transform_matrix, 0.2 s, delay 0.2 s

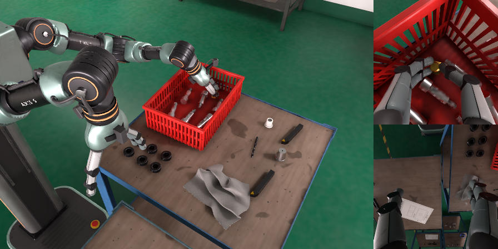R 624 13 1261, 0 0 -100, 0 100 0, 126, tips 0 -75 146, 12 74 147, -12 74 147. L 545 602 1012, 36 43 -83, 76 -65 0, 10, tips 0 14 145, 12 -12 147, -12 -14 146. Camera 964 -227 1788, -38 57 -72, 83 55 0
right matrix: -1.000 0.000 -0.003 0.624 0.000 1.000 -0.002 0.013 0.003 -0.002 -1.000 1.261; gripper: 0.126; thumb: 0.000 -0.075 0.146; index: 0.012 0.074 0.147; middle: -0.012 0.074 0.147
left matrix: 0.534 0.764 0.362 0.545 0.632 -0.645 0.429 0.602 0.561 0.000 -0.828 1.012; gripper: 0.010; thumb: 0.000 0.014 0.145; index: 0.012 -0.012 0.147; middle: -0.012 -0.014 0.146

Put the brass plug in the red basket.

right matrix: -1.000 0.000 -0.003 0.623 0.000 1.000 -0.002 0.013 0.003 -0.002 -1.000 1.261
left matrix: 0.534 0.763 0.363 0.544 0.632 -0.646 0.428 0.602 0.561 0.001 -0.828 1.005; gripper: 0.000; thumb: 0.000 0.000 0.139; index: 0.012 0.001 0.142; middle: -0.012 -0.003 0.142
